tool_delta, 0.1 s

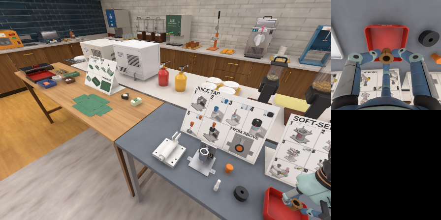R 440 521 182, 0 100 0, -43 0 90, 29, tips 0 -21 146, 19 12 146, -20 13 147. Base. Camera 622, 0 59 81, 100 0 0

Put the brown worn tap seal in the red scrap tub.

R501500509500500500485t500506497i493496497m511495495 B500500500
